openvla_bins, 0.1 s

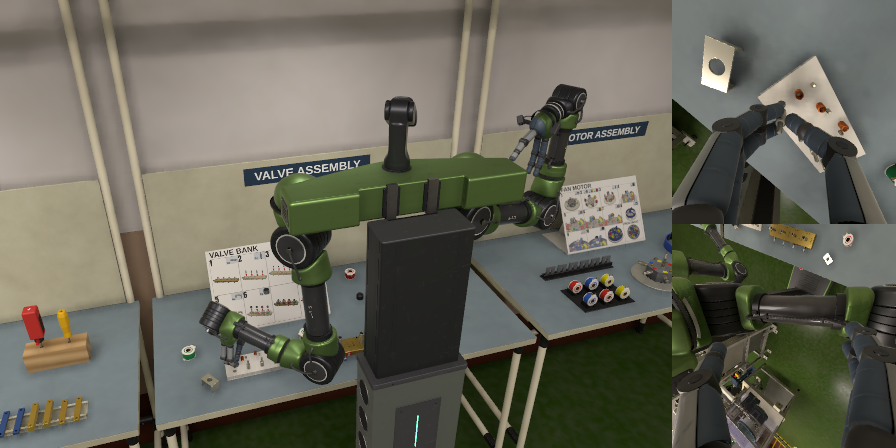R 529 -170 1552, -41 90 12, 63 19 76, 126, tips 0 -75 146, 12 74 147, -12 74 147. L -325 436 1771, 0 88 48, 39 -44 81, 1, tips 0 10 146, 12 -8 147, -12 -9 147. Base. Camera 2111, 0 -88 -48

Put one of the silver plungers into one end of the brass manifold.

128 128 128 128 128 128 255 128 128 128 128 128 128 128 128 128 144 117 129 126 127 130 0 128 128 128 128 128 128 128 128 128 128 128 128
